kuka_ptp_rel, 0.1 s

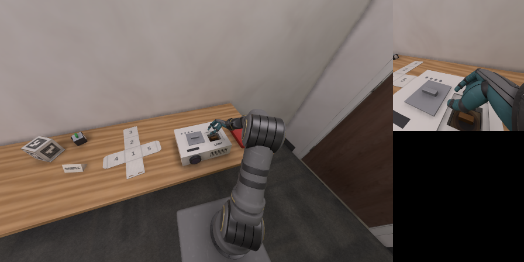R joints 27 30 -4 101 71 59 -63, 518 -64 146, -3 70 -71, 100 4 -1, 13, tips 13 22 105, 13 57 106, 6 37 62. Torso joints 572. Base. Camera 18 139 696, 68 -16 -72, -23 -97 0

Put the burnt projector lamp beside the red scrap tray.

PTP_REL {A1 -0.03, A2 0.15, A3 -0.25, A4 -0.10, A5 -0.70, A6 -0.82, A7 -0.83}
GRIP(13.1)
